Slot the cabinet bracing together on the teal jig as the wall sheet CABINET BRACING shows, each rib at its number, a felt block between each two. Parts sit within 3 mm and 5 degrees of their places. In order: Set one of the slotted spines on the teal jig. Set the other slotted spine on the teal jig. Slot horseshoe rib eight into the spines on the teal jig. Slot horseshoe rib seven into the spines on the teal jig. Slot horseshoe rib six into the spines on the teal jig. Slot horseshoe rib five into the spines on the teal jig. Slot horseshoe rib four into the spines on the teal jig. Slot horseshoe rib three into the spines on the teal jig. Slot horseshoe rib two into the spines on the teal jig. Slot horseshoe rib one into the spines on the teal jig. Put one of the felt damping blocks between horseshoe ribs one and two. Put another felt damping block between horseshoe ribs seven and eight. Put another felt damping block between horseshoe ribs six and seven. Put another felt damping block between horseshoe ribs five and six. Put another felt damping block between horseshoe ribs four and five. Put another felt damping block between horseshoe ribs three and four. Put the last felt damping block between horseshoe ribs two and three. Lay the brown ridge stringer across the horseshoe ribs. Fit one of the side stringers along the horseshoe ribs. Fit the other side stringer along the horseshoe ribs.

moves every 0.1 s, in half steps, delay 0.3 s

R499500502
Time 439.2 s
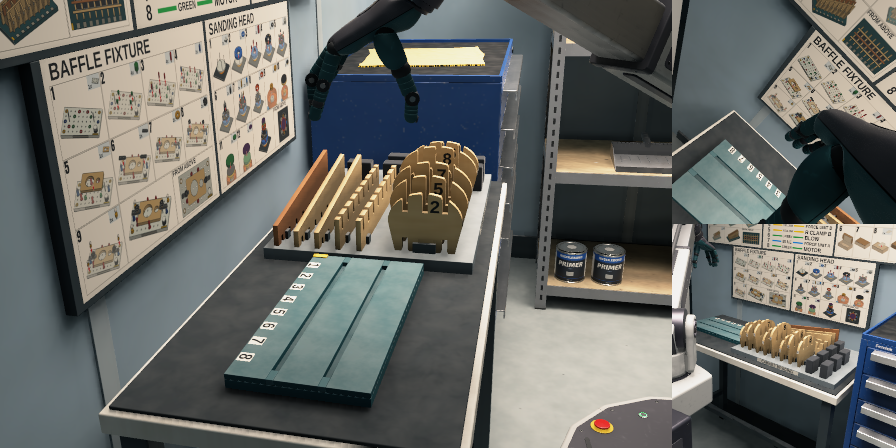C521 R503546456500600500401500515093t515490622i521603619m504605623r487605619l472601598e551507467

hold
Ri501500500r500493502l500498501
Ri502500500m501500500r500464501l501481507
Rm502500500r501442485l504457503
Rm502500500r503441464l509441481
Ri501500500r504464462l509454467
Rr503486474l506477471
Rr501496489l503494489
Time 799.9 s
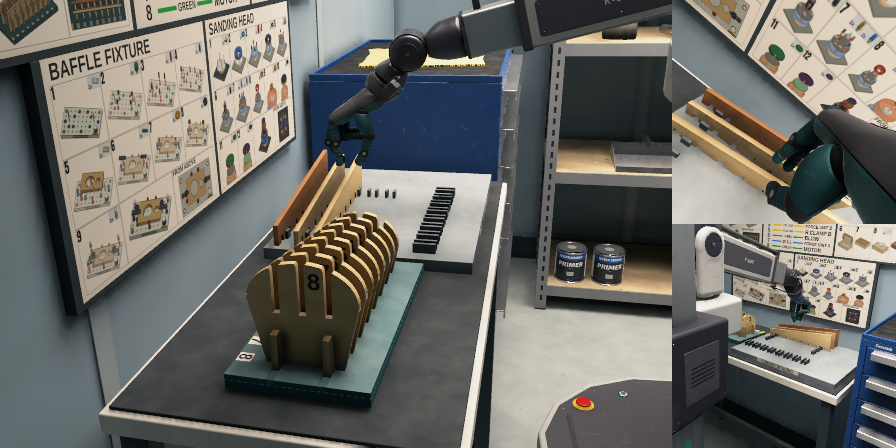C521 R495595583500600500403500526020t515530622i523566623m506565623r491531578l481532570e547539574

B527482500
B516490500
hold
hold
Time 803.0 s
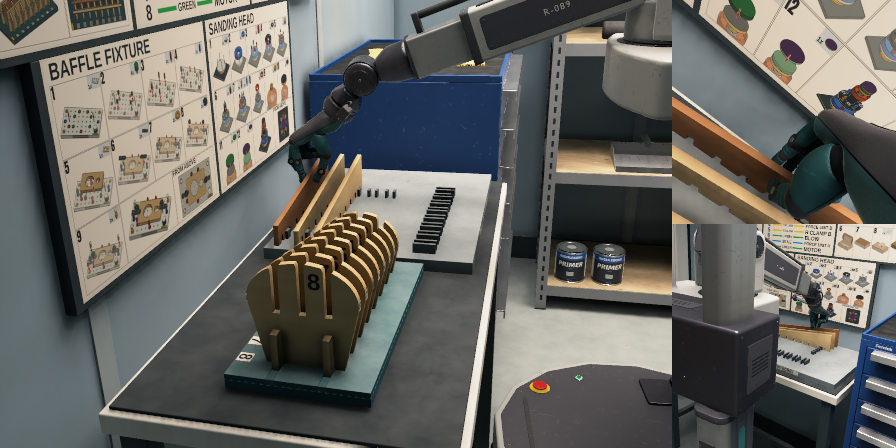C521 R480608596500600500403500526010t515535622i524559622m506560623r491531578l481532570e531550588

Rt501509496i499501500m500496497r500500498l501500499
R499502502t502517493i499496499m500492495r500499496l502499496
Rt502520491i499492498m499489494r500499496
Rt502518492m499488494r500499496l502499496
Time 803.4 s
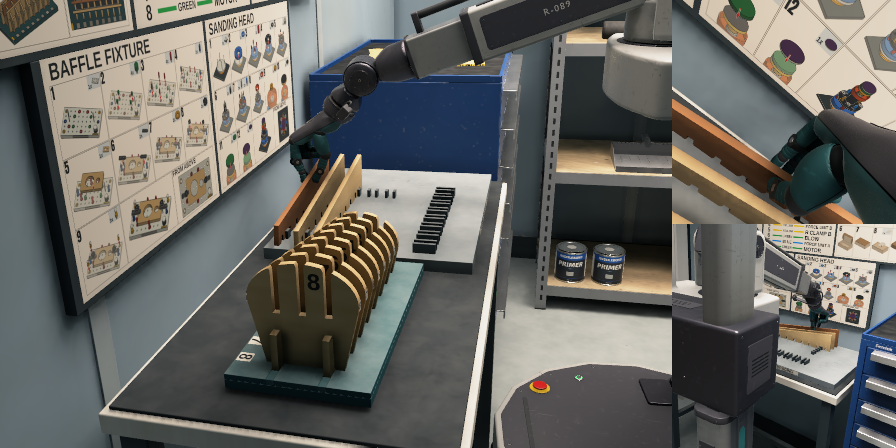C521 R480608596500600500403500526008t515535622i524559622m506557624r491531578l481532570e531550588

Rt502518492i498491497m499486494r500499496l502499496
Rt502519492i498492498m499487494r500499496l501499496
Rr500499496l501499496
Rr500499496l501500497
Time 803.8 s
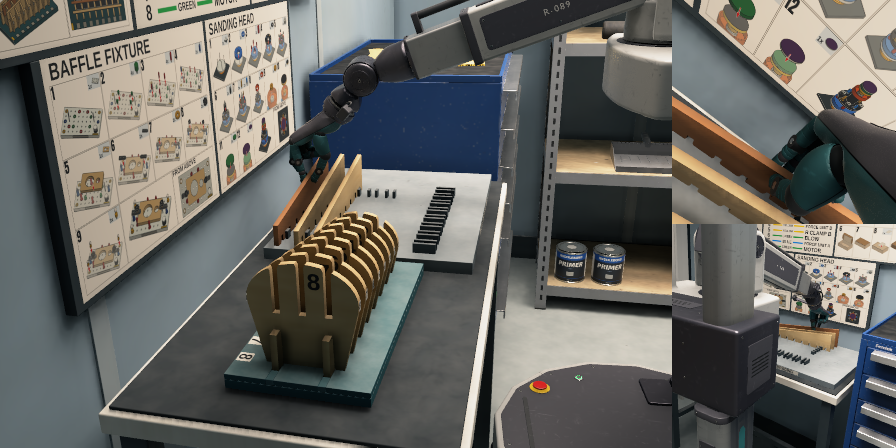C521 R480608596500600500403500526004t516538621i523557622m507557623r491530574l483531565e531550588

R499498502r500499496l501500497
R500494500r500499496
R500488500r500500496l500500498
R498482499
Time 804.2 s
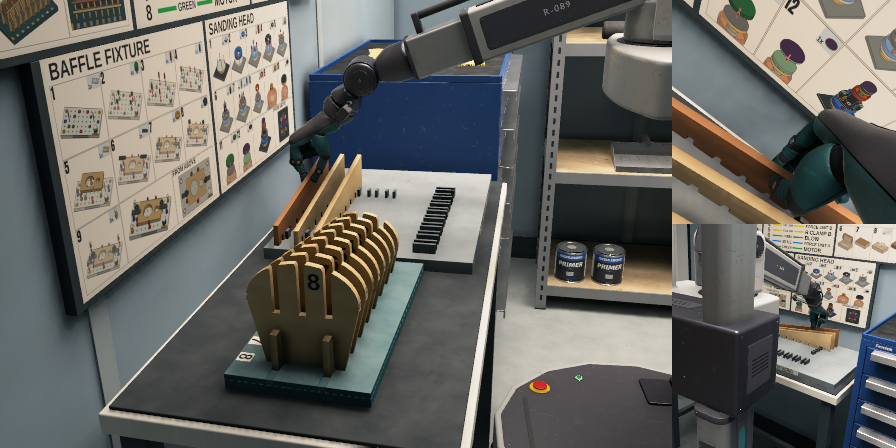C521 R480608596500600500403500526004t515538621i523557622m506557623r492529570l484530560e531550588

R497476501r500500497l500501499
R499468502
R502460501r500500497
R499454502
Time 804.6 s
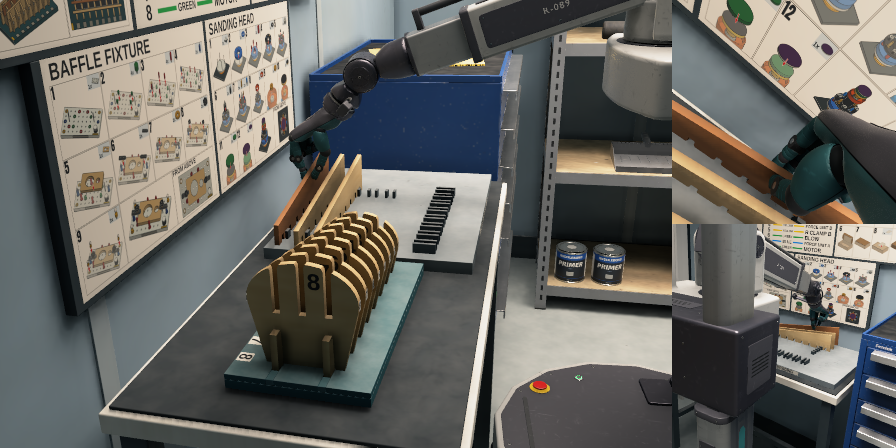C521 R480605596500600500403500526004t515538621i523557622m506557623r492528566l483530557e531547588

R497454501
R497454503
R497454503
R497460503
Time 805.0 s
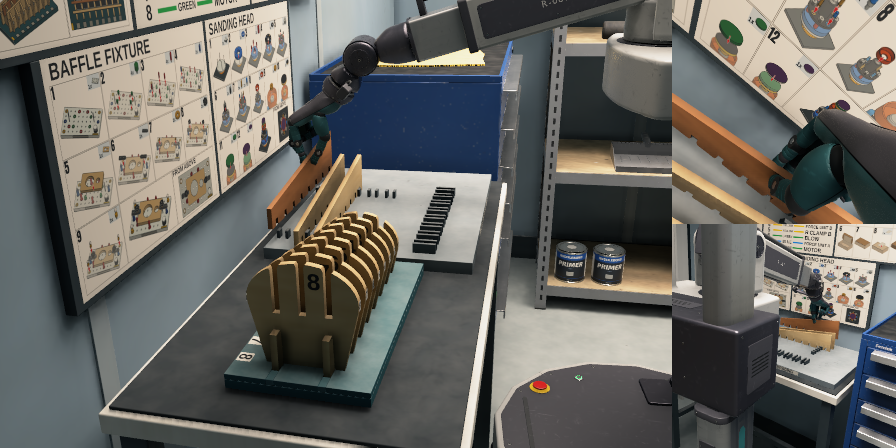C521 R480596596500600500403500526004t516538621i522557622m506556623r492528565l483531556e531539588

R497468501
R496476500
R497486501
hold
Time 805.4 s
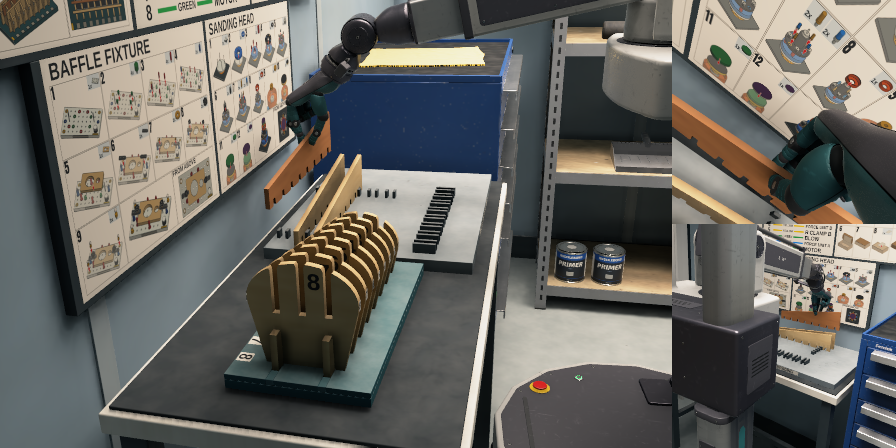C521 R480587596500600500403500526004t516538621i522557622m506556623r492528565l483531556e531532588

hold
hold
hold
hold
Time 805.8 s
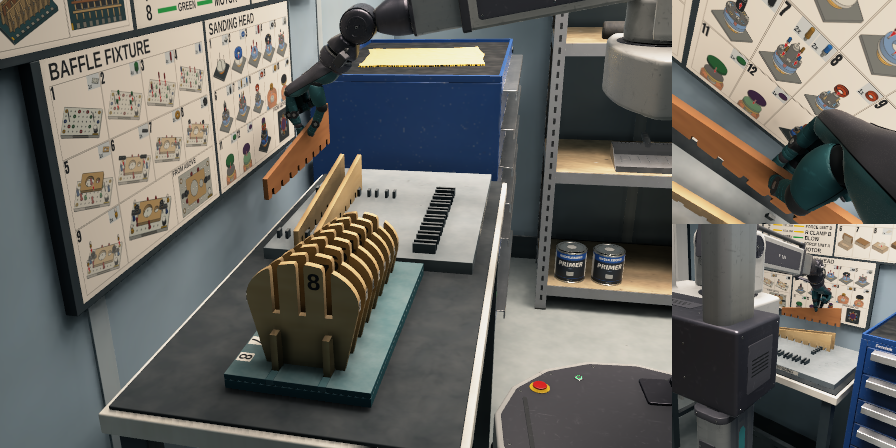C521 R479584596500600500403500526004t516538621i522557622m506556623r492528565l483531556e531530588

R504500502 B502500500
R508500501 B505500500
R513500501 B508501500
R518500499 B510501500
R522500499t501519492i500493498r500501498 B512501500
R525500502 B513501500
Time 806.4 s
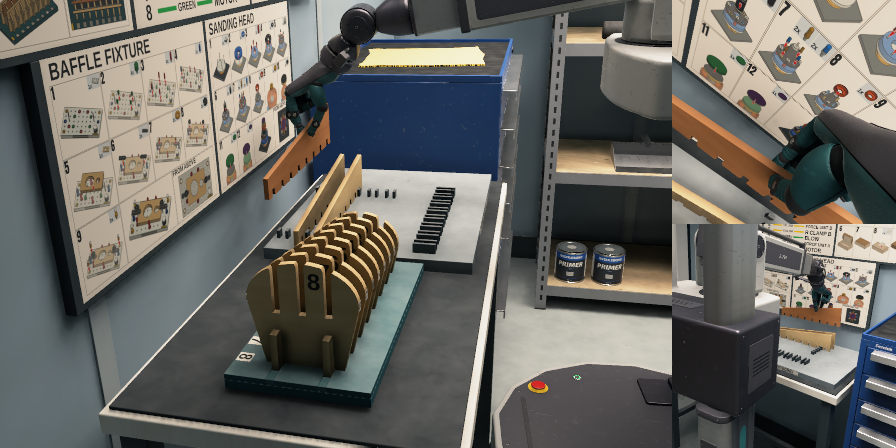C521 R479584597500600500403500526004t516538621i522557622m506556623r492528565l483531556e531530588

R523500501 B513501500
R522500499 B513501499
R520500500 B511501499
R515500500 B508501500
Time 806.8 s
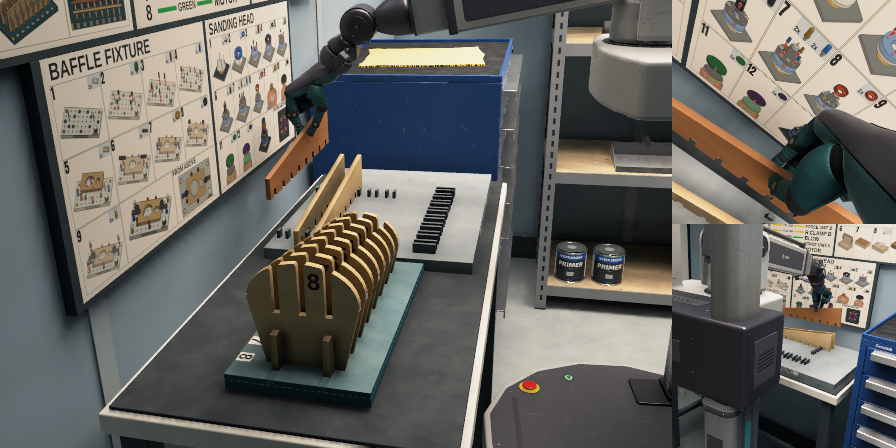C521 R479584597500600500403500526004t516538622i524557622m506556623r492529564l483531556e531530588

R508500501 B505500500
R504498502
hold
hold
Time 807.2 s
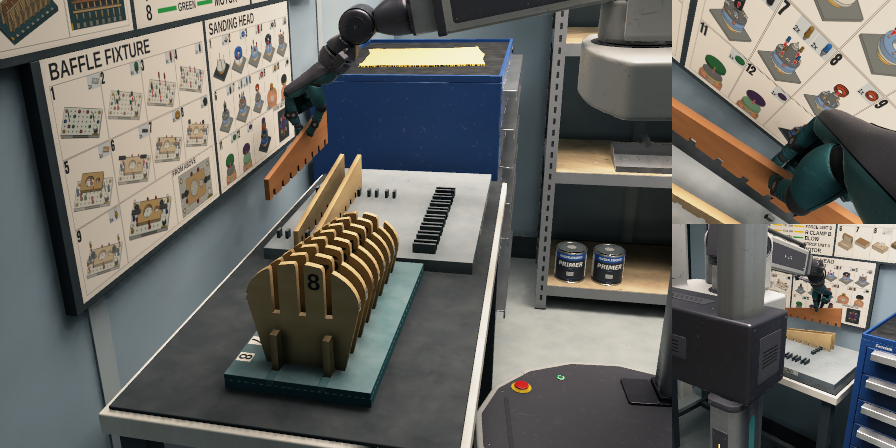C521 R479585597500600500403500526004t516538622i524557622m506556623r492529564l483531556e531530588

hold
hold
R499498497500498500500
R500496494500494500500
R501496487500490500500
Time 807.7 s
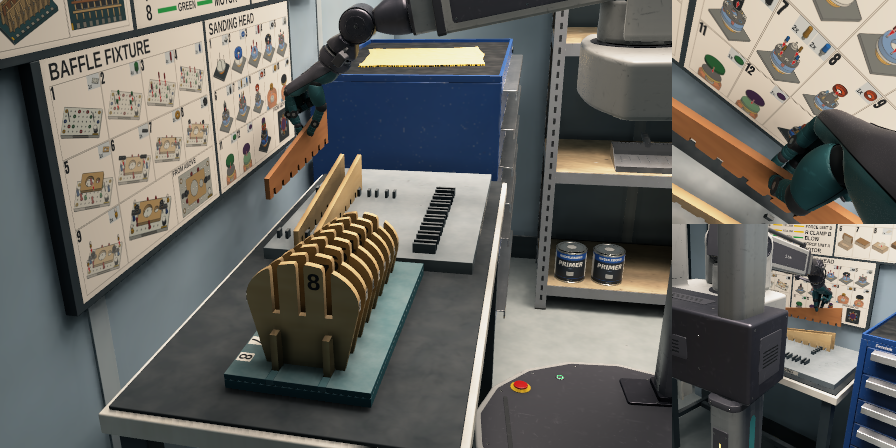C521 R479584597500600500403500526004t516537622i524557622m506556623r492529564l483531556e531530589

R501494481500486500500
R502490475498480499500
R504488471498476499500
R503484467500472500500
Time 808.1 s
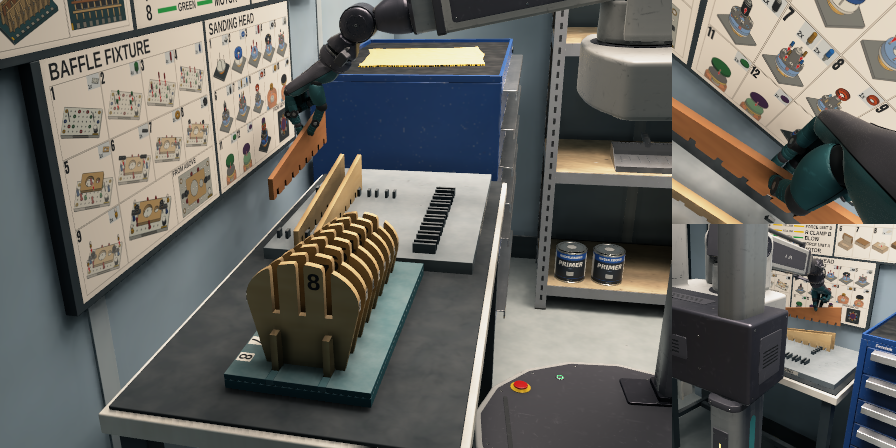C521 R479584595500600500402500520004t516537622i524557622m506556623r492529564l483531556e531529588

R503484462499468502500
R503488458497466501500
R503488458498466499500
R503486458498468499500
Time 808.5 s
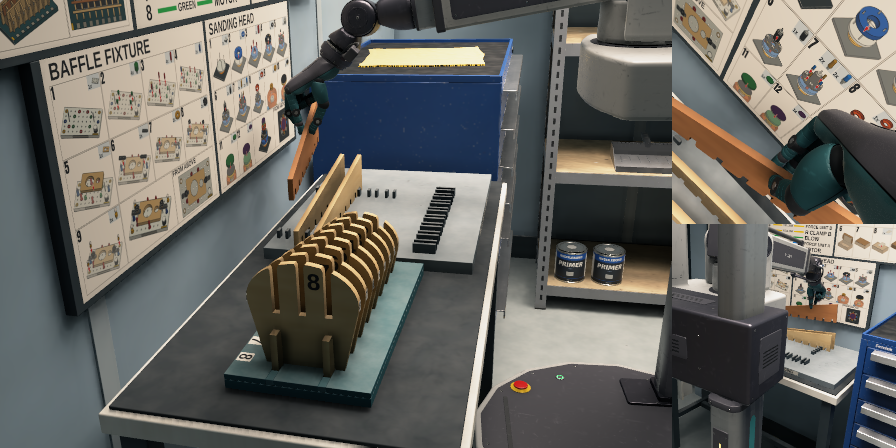C521 R480581587500600501400500501004t516537622i524557622m506556623r492529564l483531556e532526586

R505486457498468499500
R507486457498466499500
R506488459498466499500
R505490457498466499500
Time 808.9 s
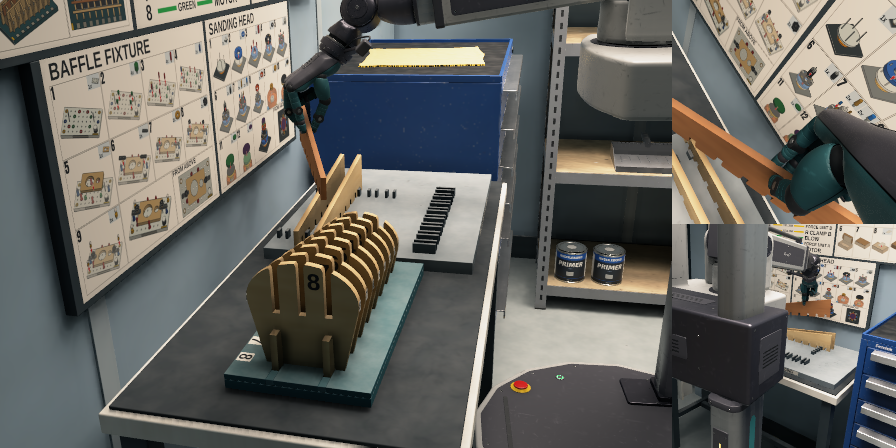C521 R481578578500600500403500475004t516537622i524557622m506556623r492529564l483531556e532524584

R504492454498466499500
R504494454500468500500
R504496454500468500500
R504494454498466499500
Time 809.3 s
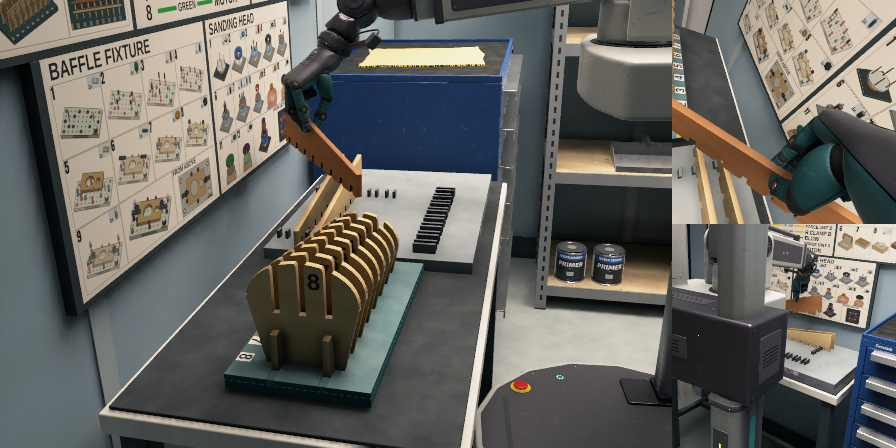C521 R483575568500600500413500451004t516537622i524557622m506556623r492529564l483531556e530522581

R503492456498466499500
R503494456499466497500
R503494456499466497500
R503494456498468499500
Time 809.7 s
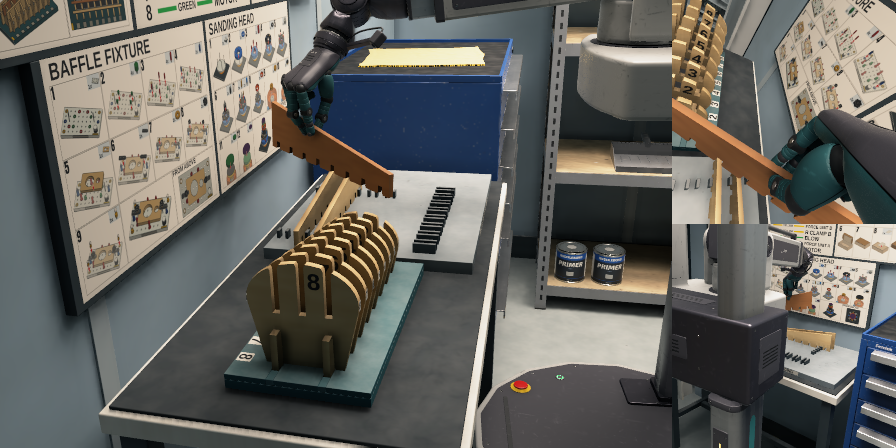C521 R484574557499600501428500431004t516537622i524557622m506556623r492529564l483531556e526521576

R505492457498468499500
R505492457500466500500
R504494454500466500500
R506494455499468497500
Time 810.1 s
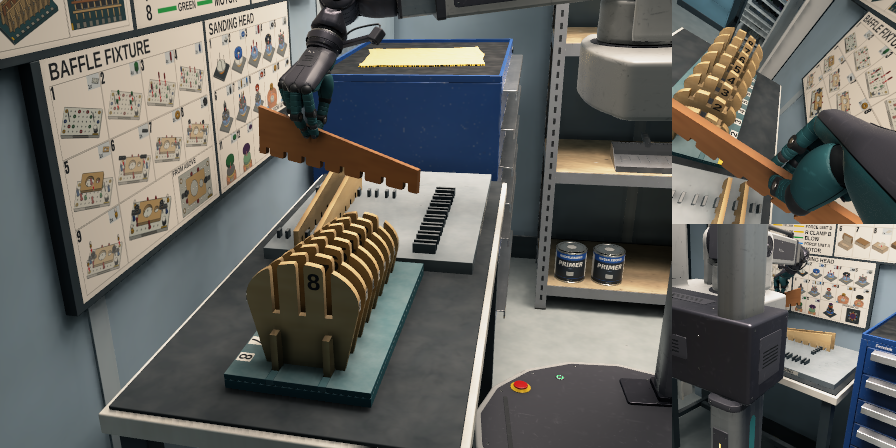C521 R485573547500600501448501415004t516537622i524557622m506556623r492529564l483531556e521520571

R506494455499468497500
R503494456498468499500
R502494455498466499500
R503490456500466500500
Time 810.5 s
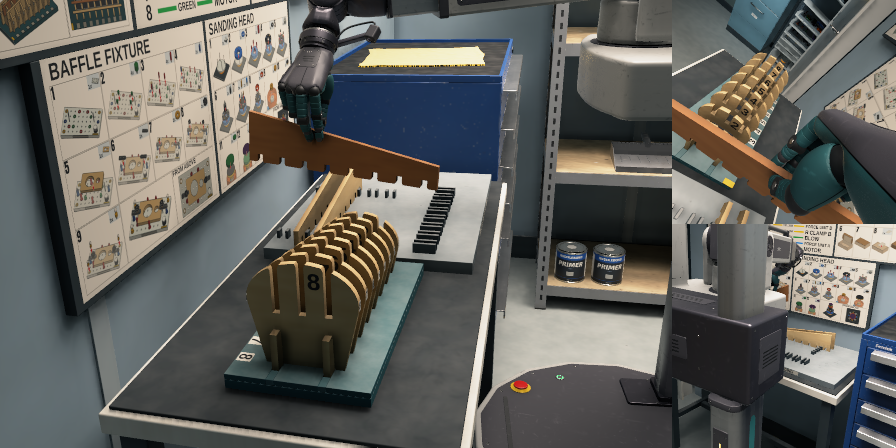C521 R487572536500600501471501404004t516537622i524557622m506556623r492529564l483531556e516519564

R505488457500468500500
R503492456498468499500
R502496455499468497500
R500498454499468497500
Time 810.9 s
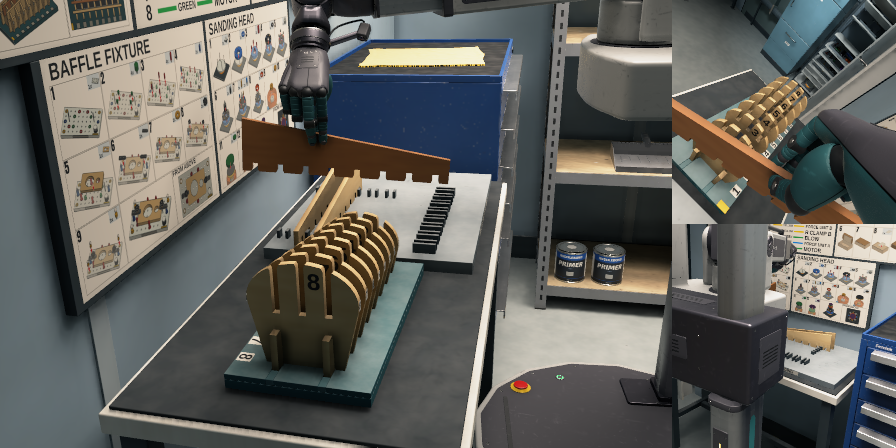C521 R488570526499600502497502400004t516537622i524557622m506556623r492529564l483531556e510518555

R500498454498468499500
R501498452500468500500
R504498450500466500500
R504500450498466499500
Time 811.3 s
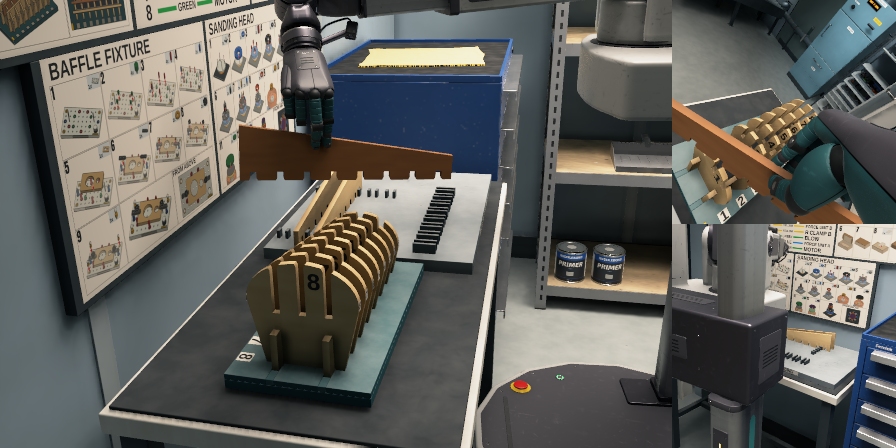C521 R489569515500600501522501402004t516537622i524557622m506556623r492529564l483531556e503518544

R505502448498468499500
R504502450500468500500
R503502451500468500500
R503500451498468499500
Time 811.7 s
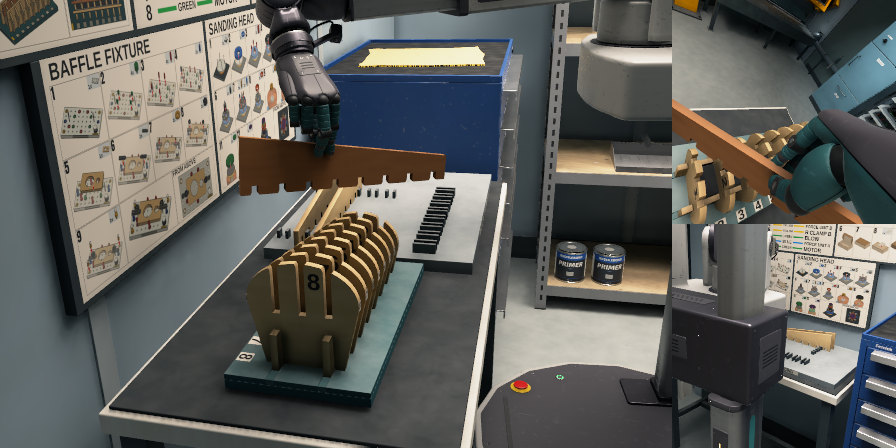C521 R490569504499600501546501411004t516537622i524557622m506556623r492529564l483531556e497518531

R506498450498466499500
R503498451500466500500
R502498453500468500500
R501498451501468498500
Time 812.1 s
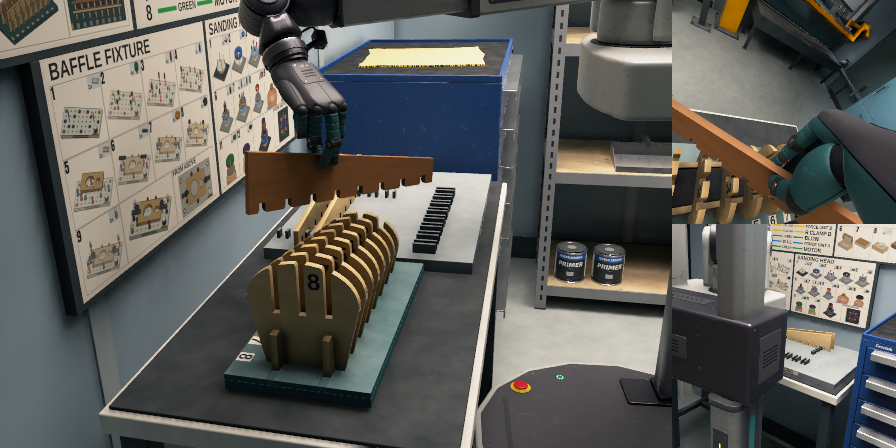C521 R491570492499600501567501426004t516537622i524557622m506556623r492529564l483531556e493518517

R501500452501468498500
R500500459498470499500
R500500470498472499500
R498500480500474500500
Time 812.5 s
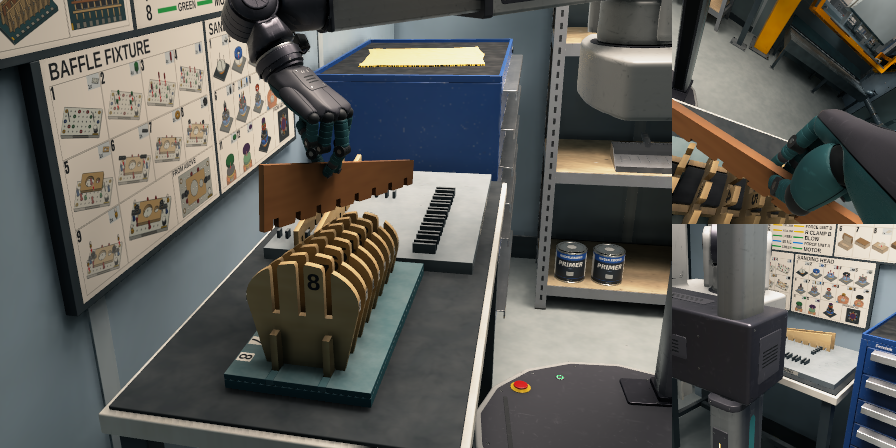C521 R492570481499600501584501445004t515537622i524557622m506556623r492529564l483531556e489518502

R497498486500478500500
R497498488500482500500
R498500490500484500500
R498502495500488500500
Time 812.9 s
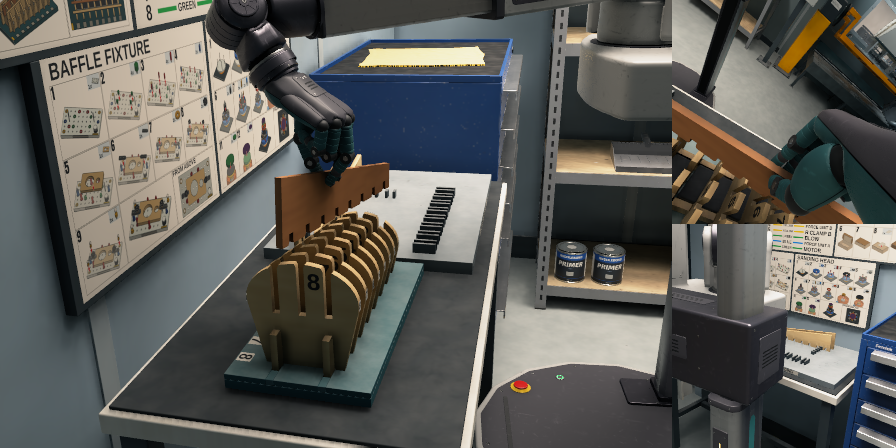C521 R492570474499600500593501464004t515537622i524557622m506556623r492529564l483531556e487519492

R499504497500492500500
R498506499
R499508502500498500500
hold
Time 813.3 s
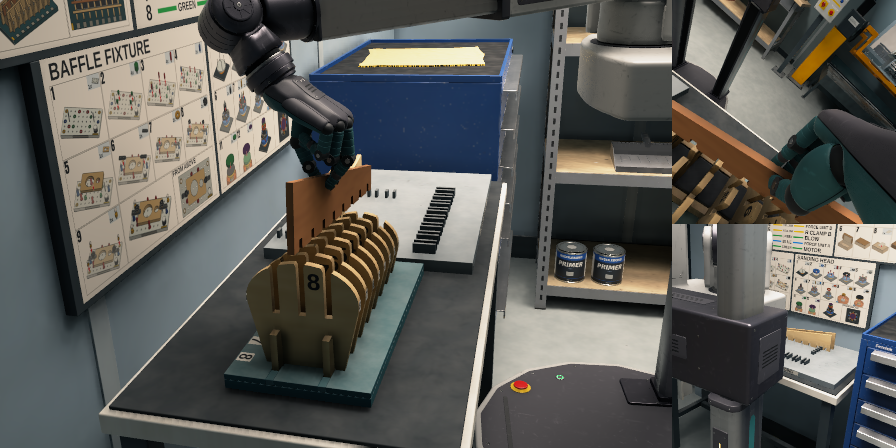C521 R491571472499600500597501475004t516537622i524557622m506556623r492529564l483531556e486519488

hold
hold
R497502501
R497504501501500498500
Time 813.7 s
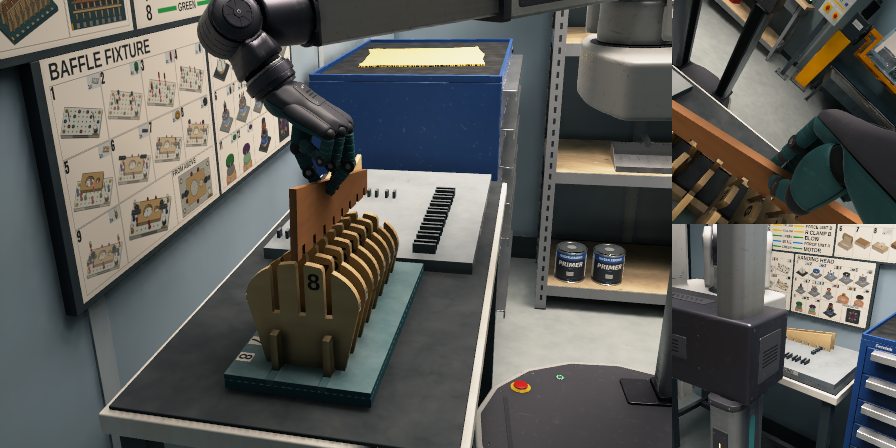C521 R491572472499600500597501476004t516537622i524557622m506556623r492529564l483531556e486520487

R497506501
R497508501503500499500
R497508501
R498508499
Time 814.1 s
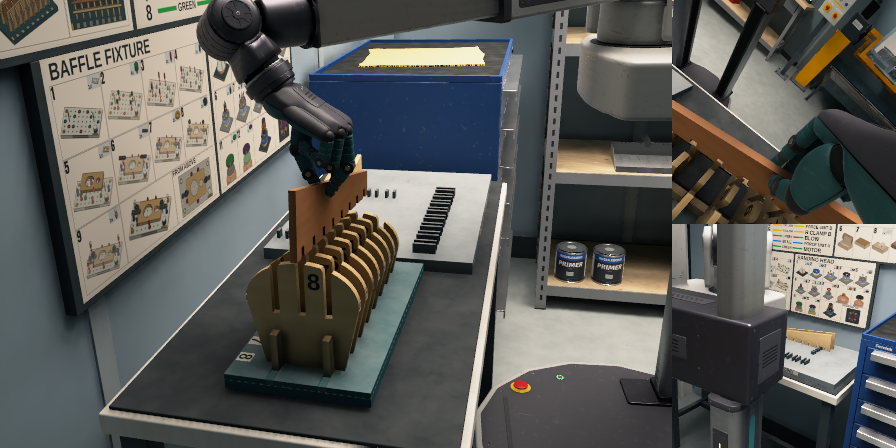C521 R491573471500600501597501476004t515537622i524557622m506556623r492529564l483531556e485521487

R498508499503500499500
R499506502
R499502502
hold
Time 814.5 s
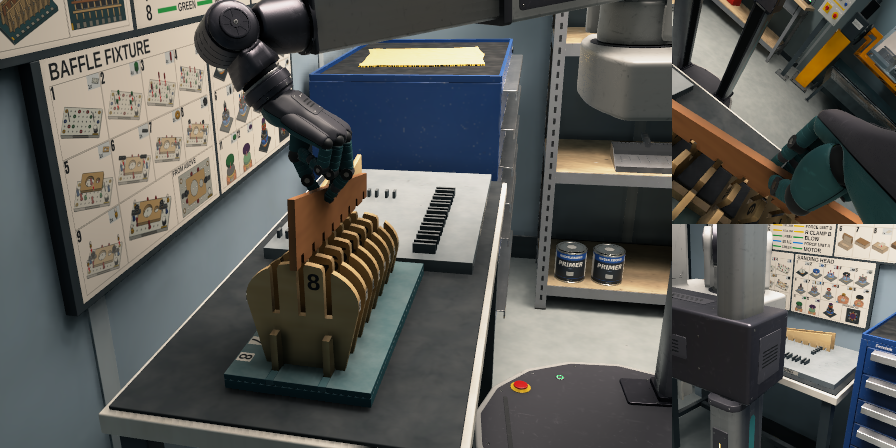C521 R491575471500600502597501476004t515537622i524557622m506556623r492529564l483531556e484523486

hold
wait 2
R499500502500498500500
hold
R497502501
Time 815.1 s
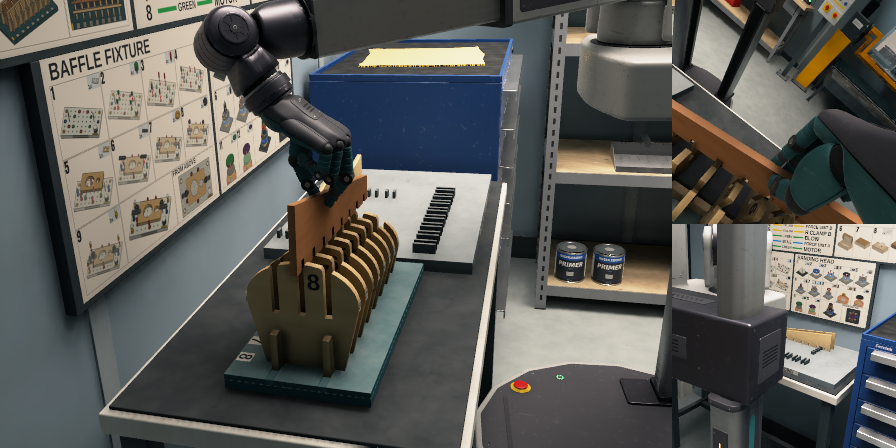C521 R491576471500600503597500476004t515537622i524557622m506556623r492529564l483531556e484524485

R497506501
R499508502501498498500
R499506502
R499508502502500501500
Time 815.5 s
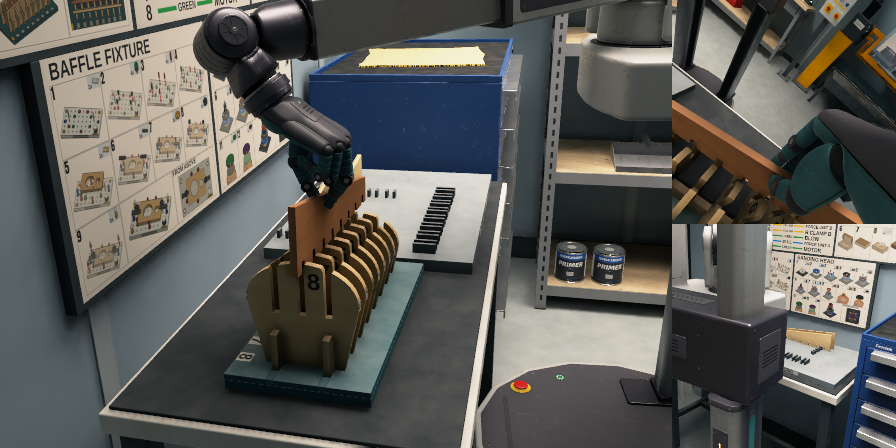C521 R491577471500600503597500477004t515537622i524557622m506556623r492529564l483531556e484525485

R499508502
R500508500
R500510500501500498500
R499510502503500499500
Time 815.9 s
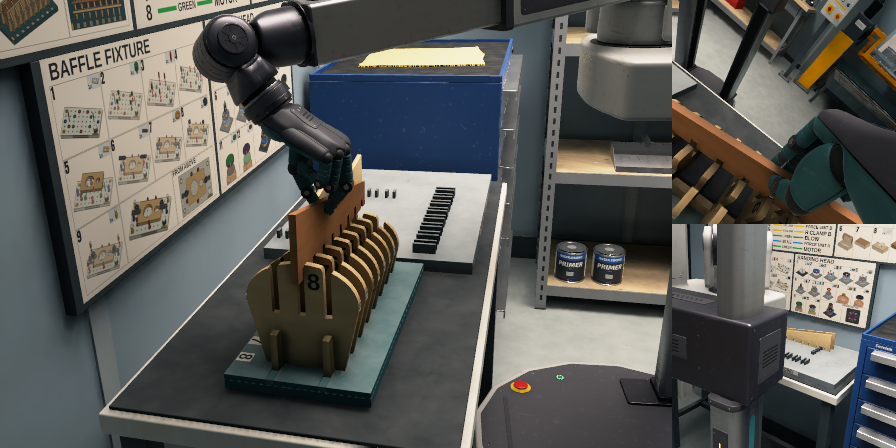C521 R491579471500600504597501478004t515537622i524557622m506556623r492529564l483531556e484526484

R499508502
R499504502
R499502502
R499502502
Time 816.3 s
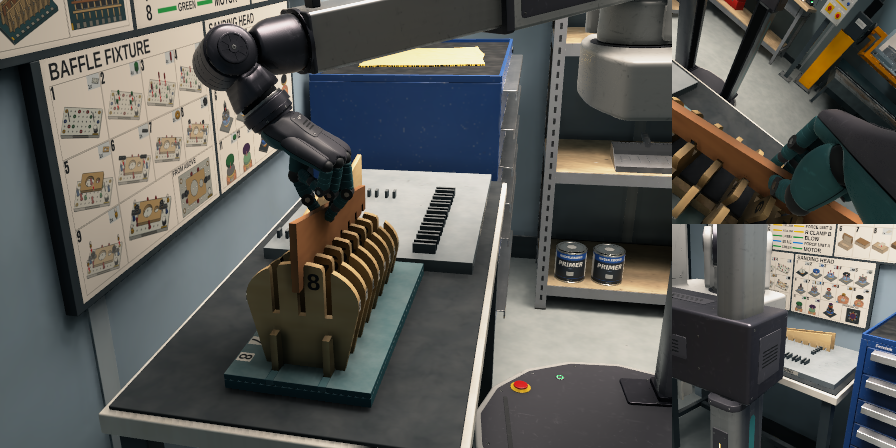C521 R491581471501600505597500478004t515537622i524557622m506556623r492529564l483531556e484529484

hold
hold
hold
hold
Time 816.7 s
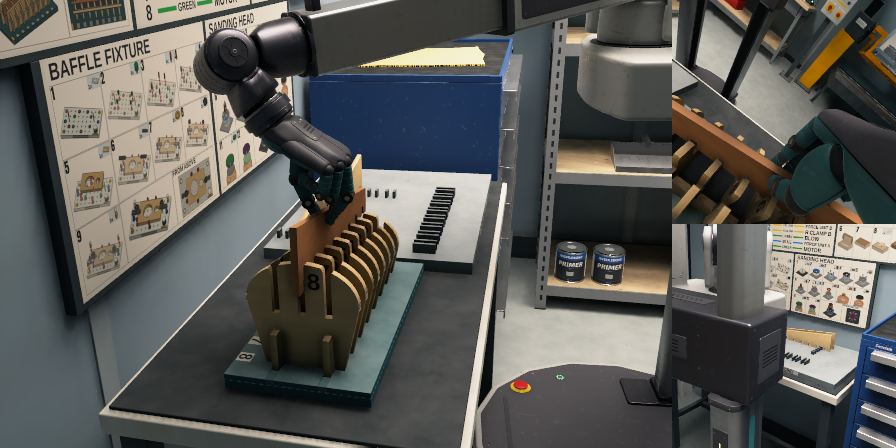C521 R491582471501600505597500478004t515537622i524557622m506556623r492529564l483531556e484529484

R498502504501500498500
R498506504503500499500
R499506502503500499500
R499506502
R499508502503500499500
R499510502
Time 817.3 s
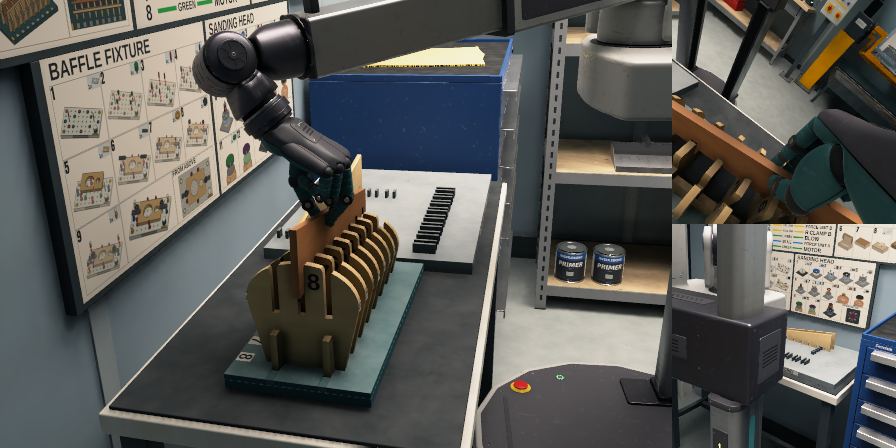C521 R491583471501600506597500478004t515537622i524557622m506556623r492529564l483531556e483531483

R499508502
R499508502
R499508502
R498508499
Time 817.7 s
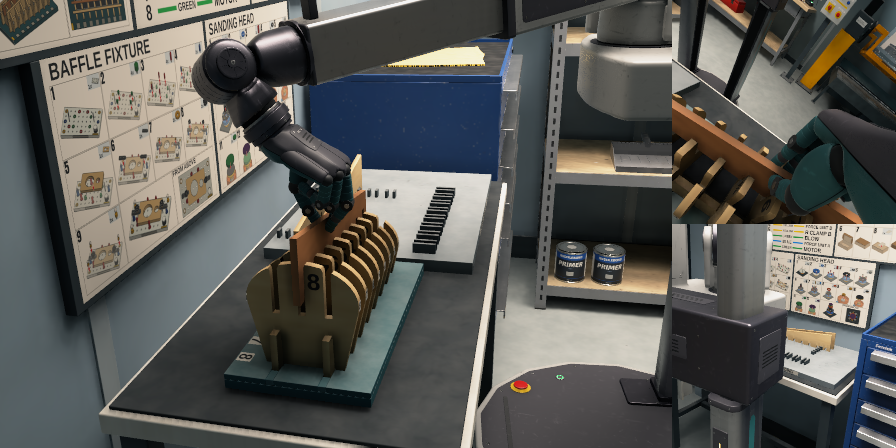C521 R491585471502600508597500478004t515537622i524557622m506556623r492529564l483531556e483533483

R498510499503500499500
R497508501
R499504502
hold
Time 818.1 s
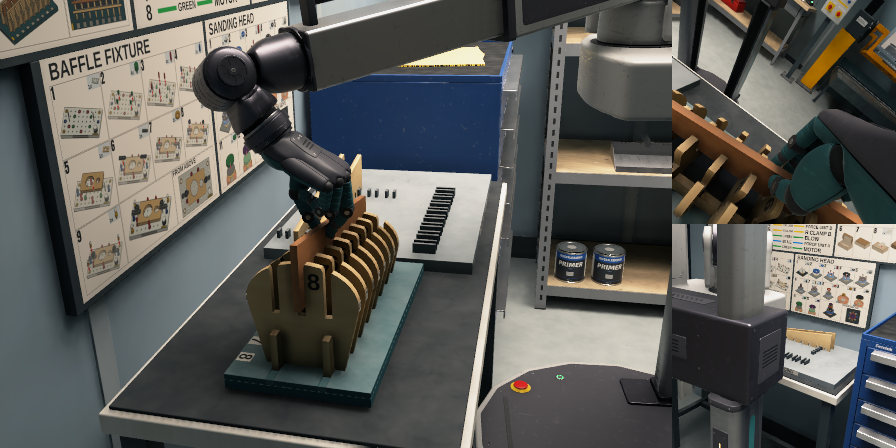C521 R491588471502600508597500478004t515537622i524557622m506556623r492529564l483531556e483535482

Rt501520491i498493498m499489495
hold
hold
R499500502
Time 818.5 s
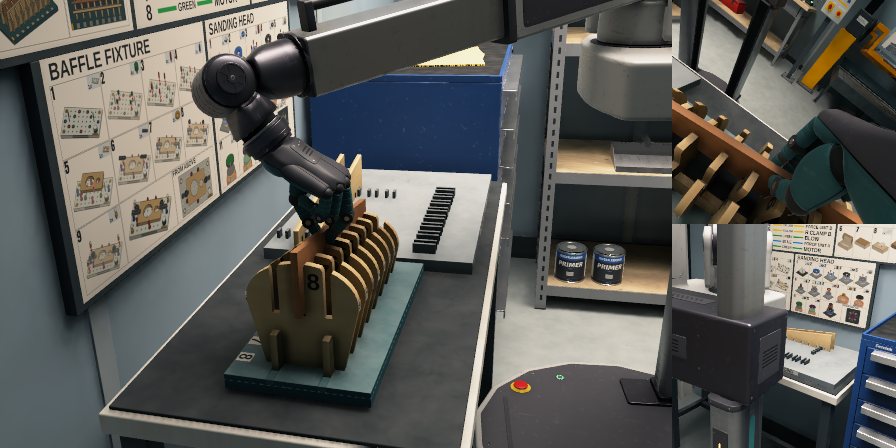C521 R491589471502600509597500478004t515537622i524557622m506556623r492529564l483531556e483536482

R499502502
R498506504
R498508504
R499508502
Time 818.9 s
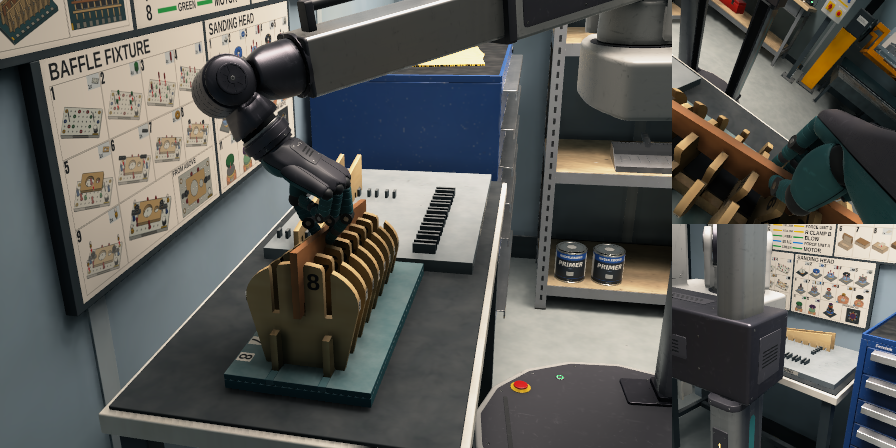C521 R491589471502600509597500478004t515537622i523557622m505556623r492529564l483531556e483536482

R499508502
R499508502
R499508502
R499508502
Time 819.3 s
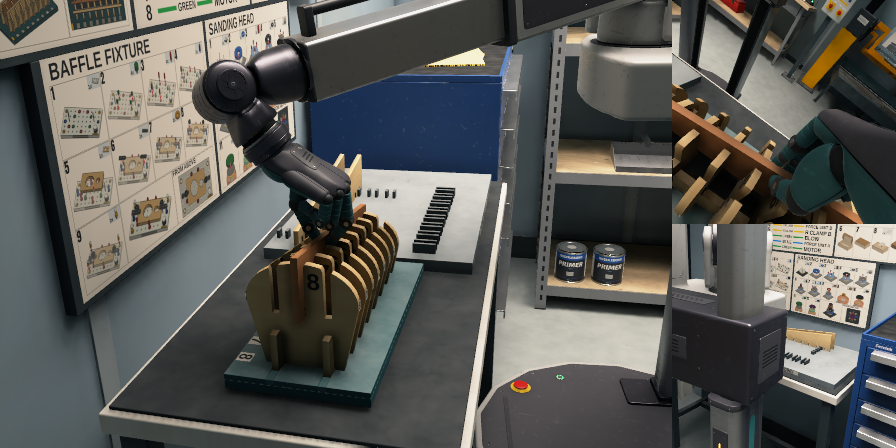C521 R491591471502600509597500478004t515537622i523557622m505556623r492529564l483531556e483538482

R499506502
R500504500
R500504500
hold
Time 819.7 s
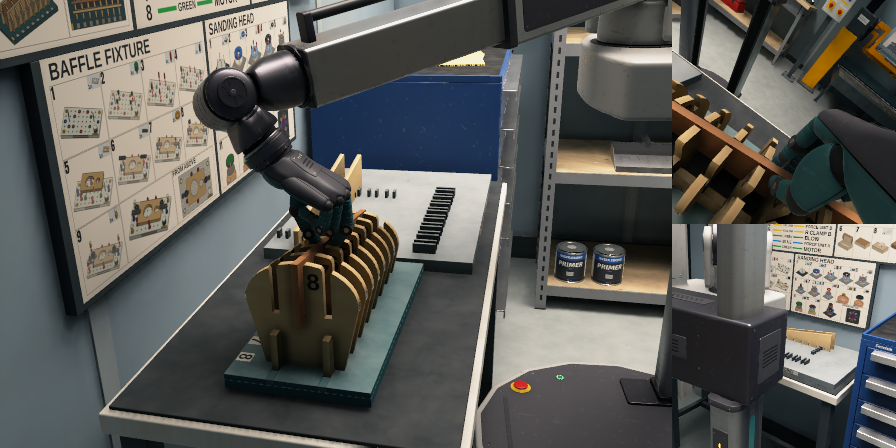C521 R491593471502600509597500478004t515537621i523557622m505556623r492529564l483531556e482539482

hold
Rt501510496i499496499m500494497r500500499
R499500502t500501500i500501500m500501500r500500501l499500500
Rt500499500r499500500l499500500
Ri500501500m500501500r500500499l501500500
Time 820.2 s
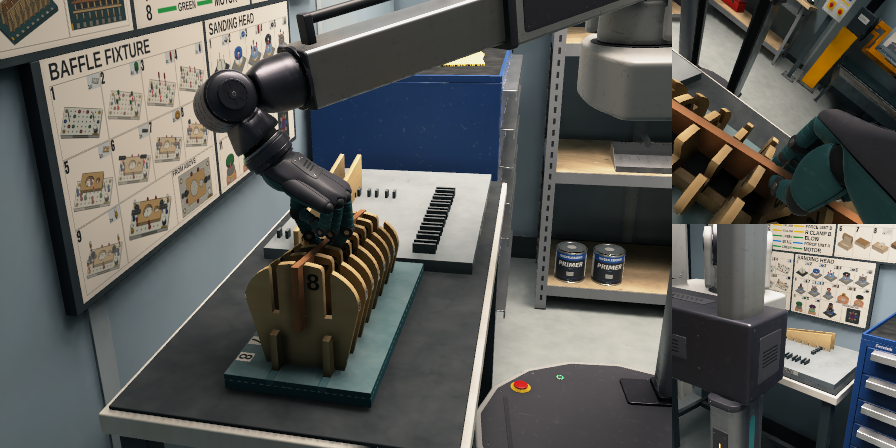C521 R491593471502600509597500478004t515537622i523557622m505556623r492529564l483531556e483540482

Rt500500499i500501500m500501500r500500499l501500500
Rt500499500
Rt500496500i500504501m500505500r500500501l500500501
Rt500495500i500505501m500507500r500501507l500500506
Rt500497500m501505500r500501506l500500510
Ri501501500l500500506
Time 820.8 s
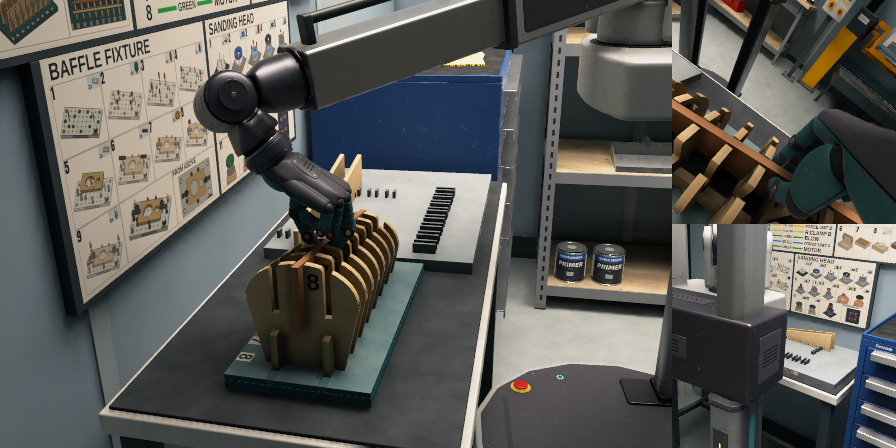C521 R491594471502600509597500478010t515534622i523560622m505559623r492529564l483531556e483540482

R499494502t500501500i501500500r499501503l500500505
R498484504r499501503l500500505
R498474504r499501503
R499466502r500501503
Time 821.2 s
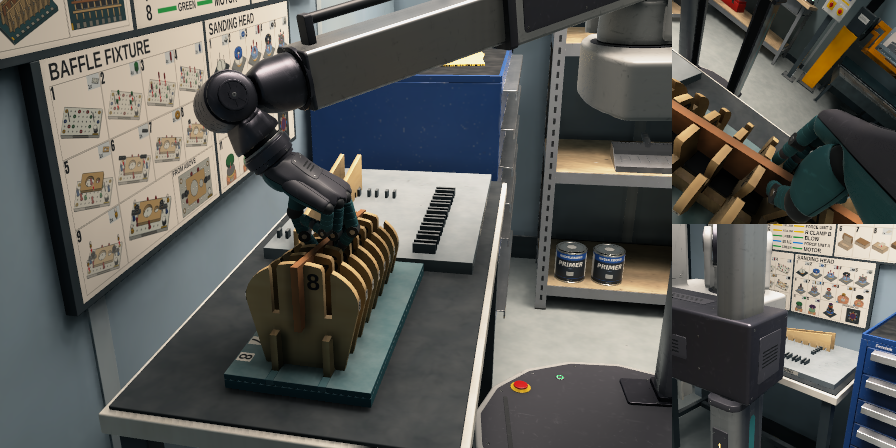C521 R491593471502600509597500478017t515531622i524563623m506564623r492530572l482531564e483539482

R500460506500502500500r500501503l500501502
R499458513500506500500r500500502
R498470525497516501500l500501502
R499488539497528501500r500500501l500501502
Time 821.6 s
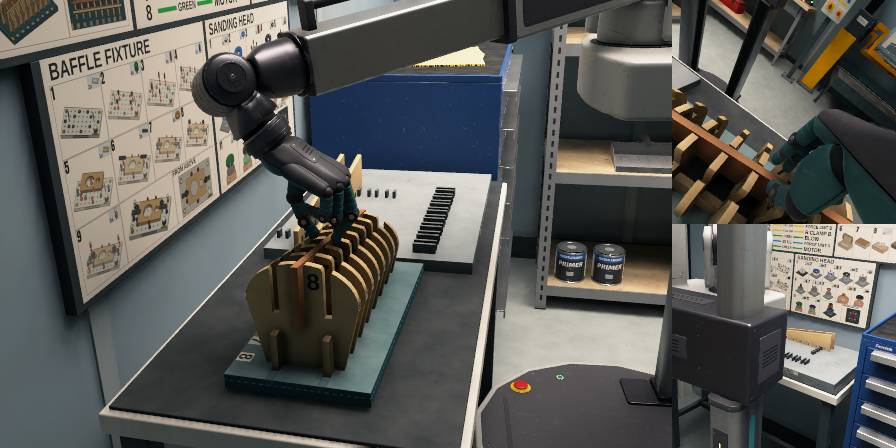C521 R491586471502600509597500477017t515532622i524563623m506564623r492531576l482531568e483533482

R498498547499534502500
R498502547499536502500
R499504549497536501500
R501504550497534501500
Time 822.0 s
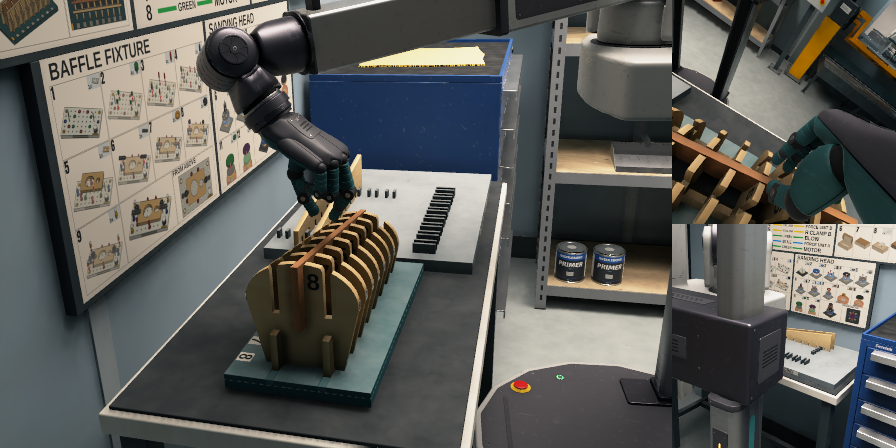C521 R490582478503600508591501459017t515532622i524563623m506564623r492532578l482532570e484530494

R499504549498534504500
R496504550498534504500
R496502550497534501500
R496502550499534502500
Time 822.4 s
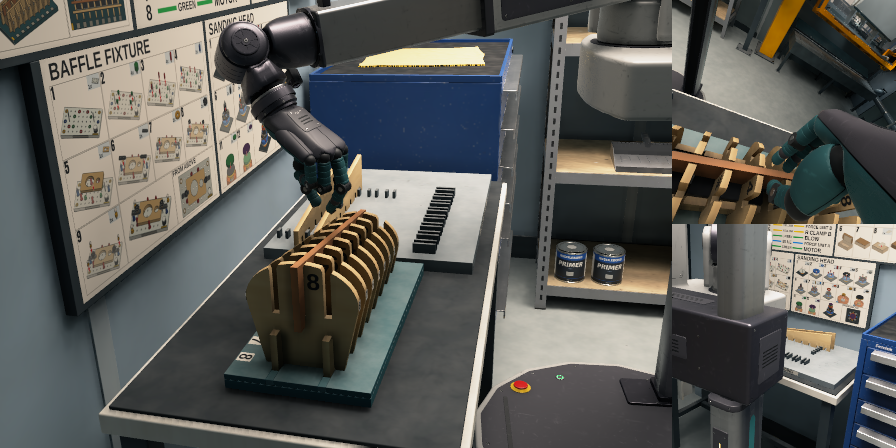C521 R490583489503600506577501436017t515532622i524563623m506564623r492532578l482532571e488530511

R496502550499536502500
R496502550499536502500
R497502549498534504500
R499502549498534504500
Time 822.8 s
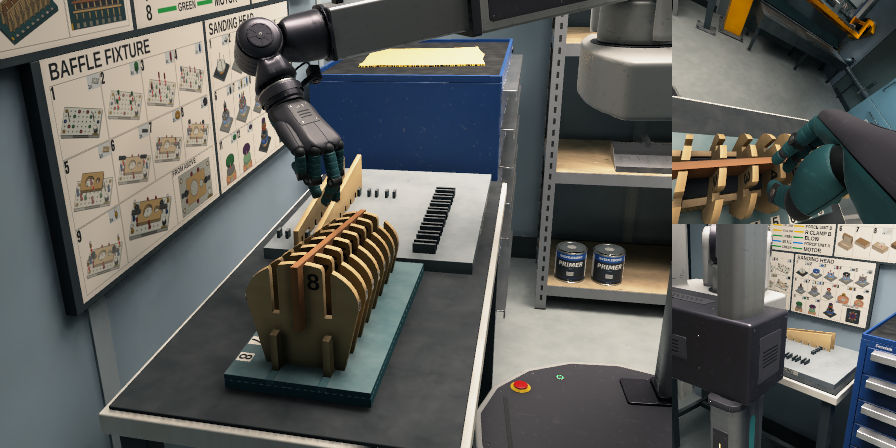C521 R489584499503600504557501418017t515532622i524563623m506564623r492532578l482532571e493530526

R497502549499534502500
R496504546499534502500
R496504546498536504500
R497502549498536504500
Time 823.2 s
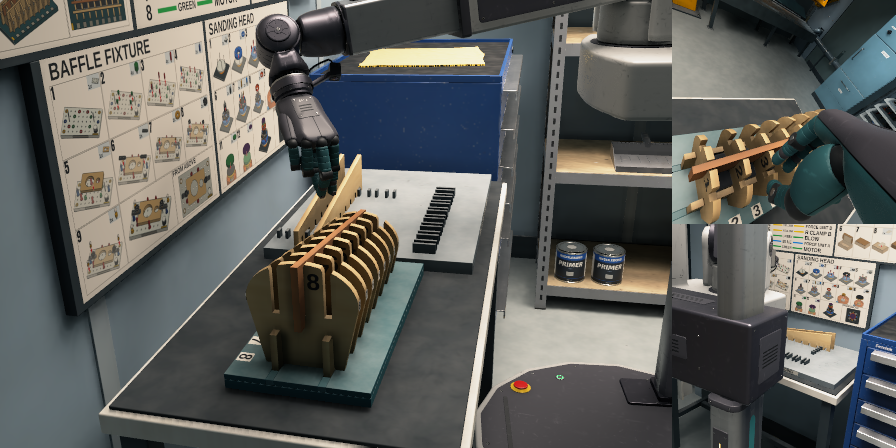C521 R489585510502600502533501406017t515532622i524563623m506564623r492532578l482532571e499531539

R499504549499534502500
R497508549499534502500
R495510548499534502500
R497508549500534500500
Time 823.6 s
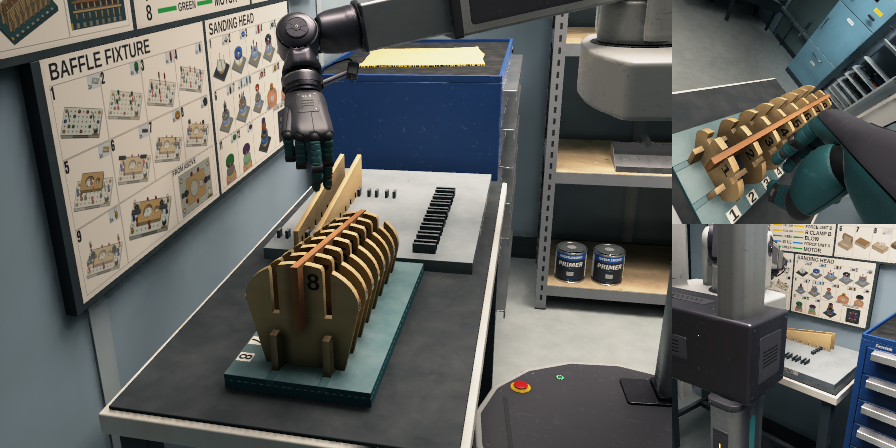C521 R488585520501600501506501400017t515532622i524563623m506564623r492532578l482532571e507531551

R494508550500536500500
R495510548500534500500
R496512546500534500500
R496512546502534501500
